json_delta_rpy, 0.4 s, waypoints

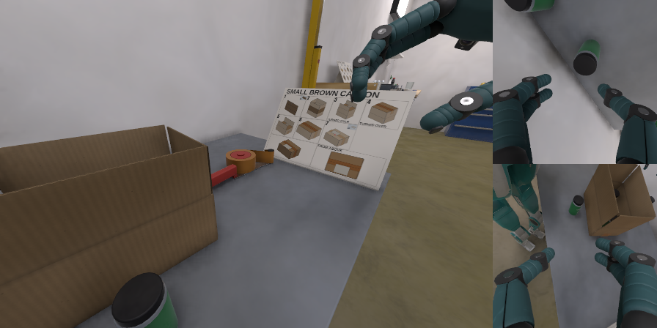R 389 -156 1056, -15 66 -74, 76 56 34, 58, tips 0 -38 145, 12 37 147, -12 37 146. L 519 599 939, 19 35 -92, -95 -16 -26, 66, tips 0 42 146, 12 -41 147, -12 -41 146. Base. Head 0 26. Camera 200 0 1073, 90 0 -44, 0 -100 0

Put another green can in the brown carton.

{"right": {"position": {"x": -0.1, "y": 0.3, "z": -0.2}, "thumb": {"thumb_x": 0.0, "thumb_y": -0.2, "thumb_z": 0.0}, "index": {"index_x": 0.0, "index_y": 0.5, "index_z": -0.1}, "middle": {"middle_x": 0.0, "middle_y": -0.1, "middle_z": 0.0}}, "left": {"position": {"x": -2.0, "y": -0.9, "z": -50.9}, "rotation": {"roll": 0.0, "pitch": 0.1, "yaw": 0.0}, "thumb": {"thumb_x": 0.0, "thumb_y": -0.4, "thumb_z": 0.0}, "index": {"index_x": 0.0, "index_y": -0.3, "index_z": 0.0}, "middle": {"middle_x": 0.0, "middle_y": 0.3, "middle_z": 0.0}}}
